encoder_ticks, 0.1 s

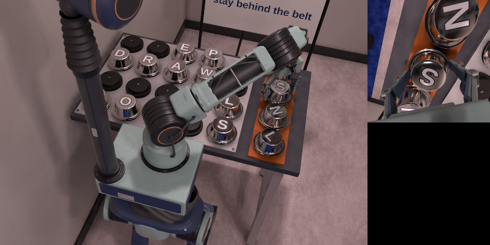R joints 55 61 40 77 -42 57 -44, 538 -316 28, 0 0 -100, -61 79 0, 115. Torso joints 359. Base. Camera -604 -212 1127, 62 15 -77, 27 -96 3
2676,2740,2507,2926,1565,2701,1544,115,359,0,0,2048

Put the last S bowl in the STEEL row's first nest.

2682,2712,2518,2925,1582,2727,1535,108,359,0,0,2048
